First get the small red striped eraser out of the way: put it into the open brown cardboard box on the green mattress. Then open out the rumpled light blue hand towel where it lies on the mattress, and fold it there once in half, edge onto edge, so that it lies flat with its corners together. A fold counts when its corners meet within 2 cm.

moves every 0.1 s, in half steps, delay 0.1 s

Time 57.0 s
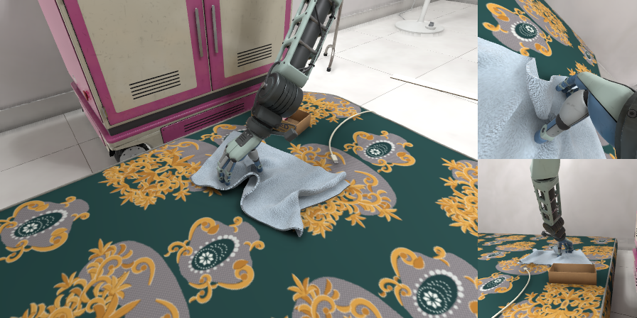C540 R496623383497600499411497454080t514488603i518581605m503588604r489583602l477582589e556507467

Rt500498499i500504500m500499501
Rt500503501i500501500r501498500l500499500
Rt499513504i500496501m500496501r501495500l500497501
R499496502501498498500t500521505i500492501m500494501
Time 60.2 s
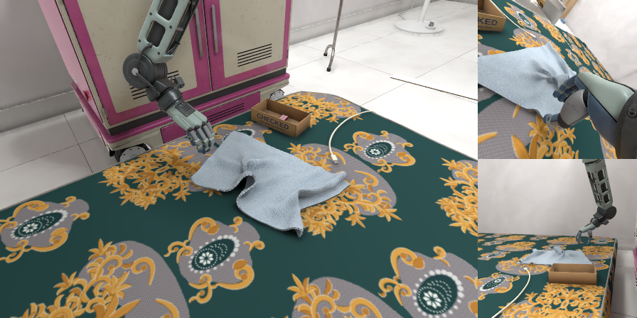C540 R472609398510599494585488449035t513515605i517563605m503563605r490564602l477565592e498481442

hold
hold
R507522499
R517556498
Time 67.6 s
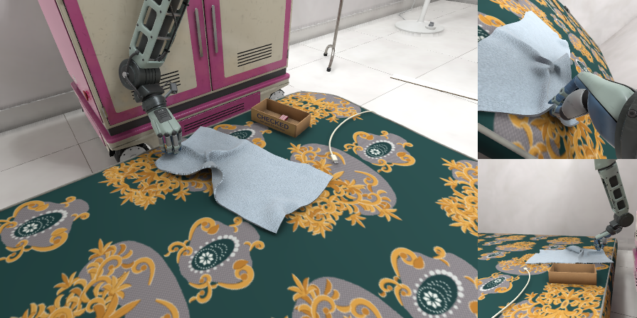C540 R453620410503600496555495417000t508531605i518539604m503544607r490538602l477539592e487485444

R505506507500522500500
R503504504500512500500
R501500503500504500500
hold
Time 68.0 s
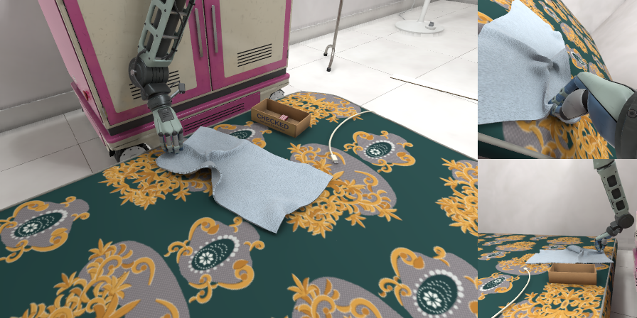C540 R454621411502600496546495411000t508531605i518539604m503544607r490538602l477539592e488485443

hold
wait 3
R492498489500484500500
R486496479500468500500
R483494477500464500500
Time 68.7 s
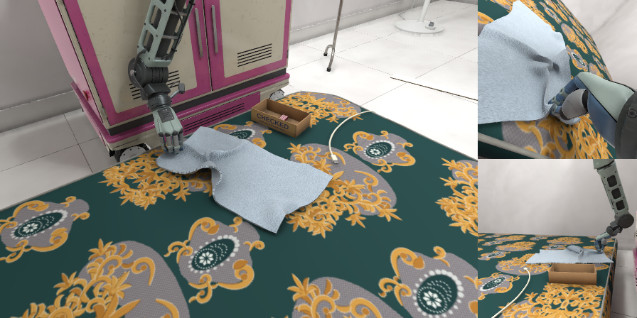C540 R453621410503600496553495415000t508531605i518539604m503544607r490538602l477539592e487486444

R481496476500464500500
R479502475500466500500
R480506478500472500500
R489504487
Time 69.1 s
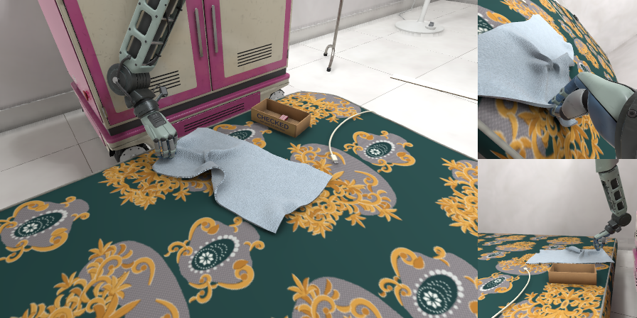C540 R449621404504600497573495432000t509531605i518539604m503544607r490538602l477539592e482492446

R496500495500496500500
hold
hold
hold
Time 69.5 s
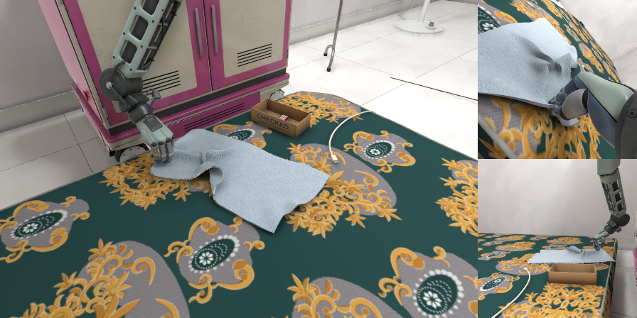C540 R448622403504600497576495435000t509531605i518539604m503544607r490538602l477539592e481493446

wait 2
Rt506517494i499496498m501496497r499504501l499504501
Rt505502498i500511502m500507498r499513501l498512501
Rt504490500i500519502m501514499r499522502l499522501
Rt505487500i500520501m500514499r500514500l501516500
Rt503486500i499514498r501507499
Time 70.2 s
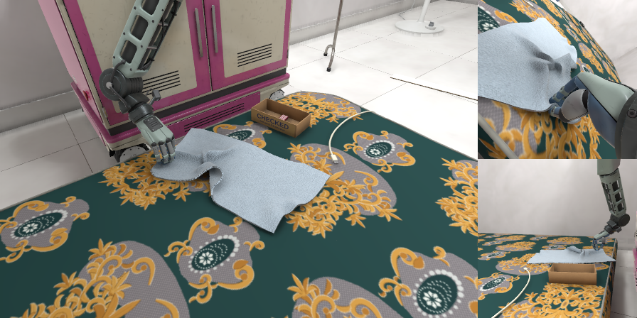C540 R448622403504600497576495435016t512525604i518553607m503556606r488556604l475558593e481493446

Rt501493500i500507498r501504498l502504499
Rt500498500l501503499
R500494500t499499500i500502500m500501499r500505500l500504499
R508460497t499497500i500504500m500504499r500505500l500505500
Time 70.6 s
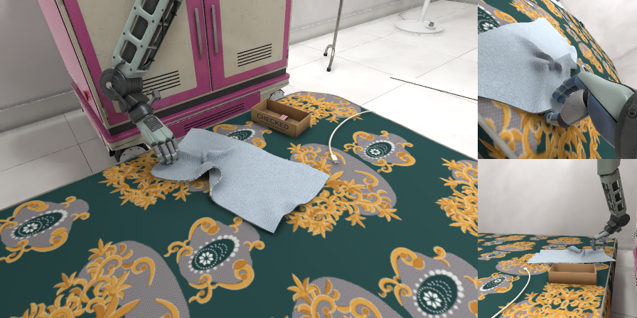C540 R448621403504600497576495435029t513518604i518560605m503560605r489560602l477562592e482493446

R520422492i500504501m500504500l500504500
R539412486
R558426483t500499500
R581454479
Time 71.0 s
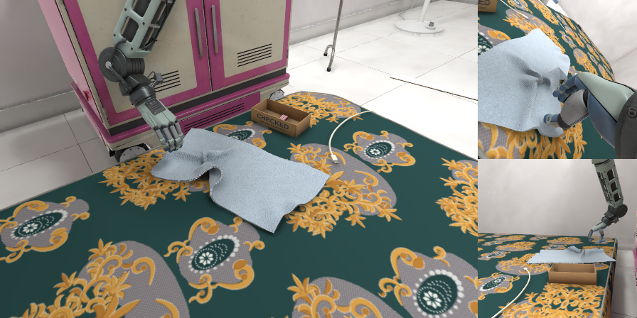C540 R456605401504600497576495435036t512515604i518564606m503564605r489564602l477566592e491477441

R592482476
R600496473
R600498473
R600498473
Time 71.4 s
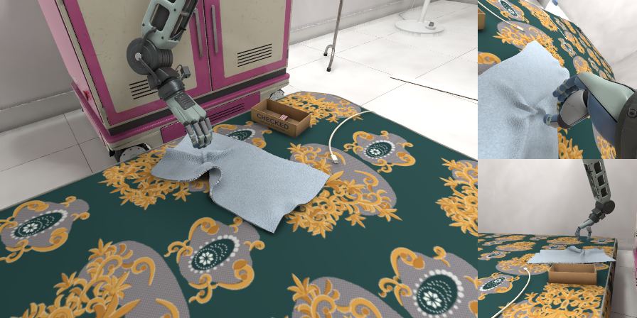C540 R477603395504600497576495435036t512515604i518564606m503564605r489564602l477566592e506472441

R599500475
R600500473
R600498473498500499500
R599498475e562498510
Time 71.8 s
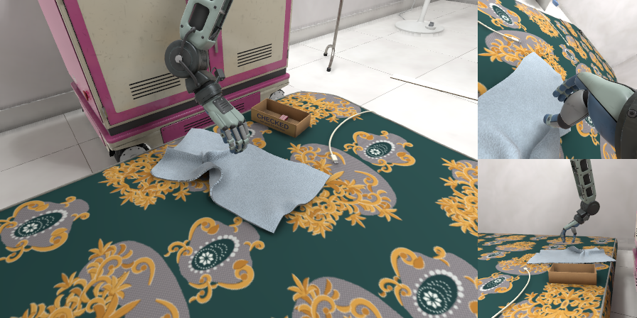C540 R499604390504600497576495435036t512515604i518564606m503564605r489564602l477566592e519470442

R600498473
R602498474
R600498473
R597500474502500501500
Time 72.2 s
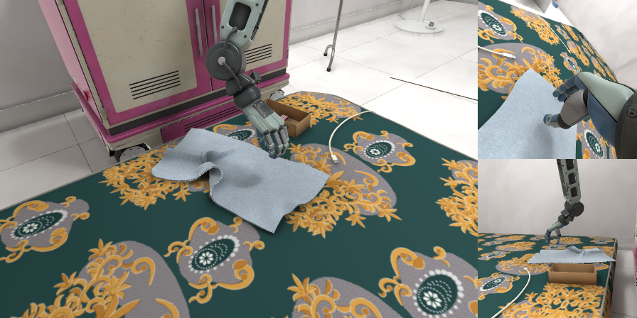C540 R520604384504600497576495435036t512515604i518564606m503564605r489564602l477566592e531470445

R599504475504502502500
R601512476509508509500
R592520480514512516500
R560514489510510512500
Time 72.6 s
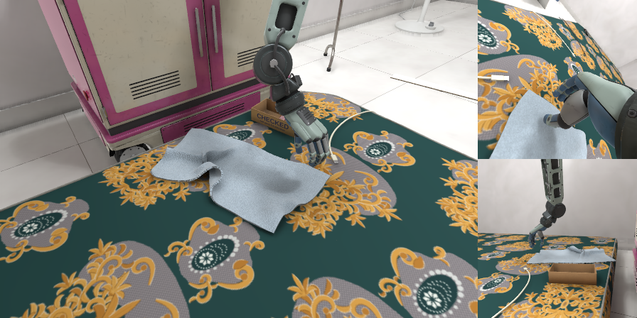C540 R541607379497600503572505431036t512515604i518564606m503564605r489564602l477566592e542472449

R522504496
hold
R500498500
R500502500
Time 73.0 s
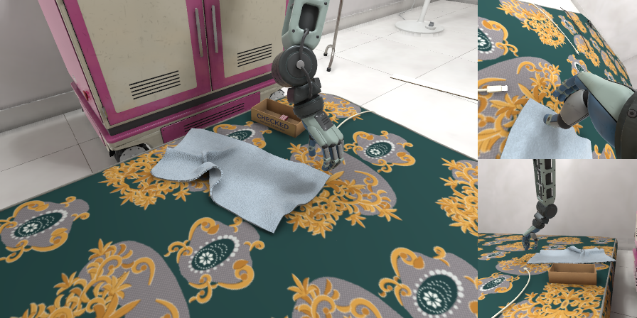C540 R544607379495600505571507430036t512515604i518564606m503564605r489564602l477566592e544473450

R502522496502494501500
R504546493503490504500
R505558494503488504500
R505554494503490504500
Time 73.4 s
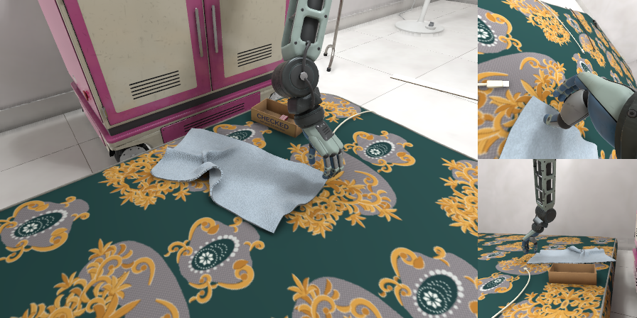C540 R545616378493600506575510434036t512515604i518564606m503564605r489564602l477566592e541483450

R503544495502494501500
R501532498
R500516500
R500504500
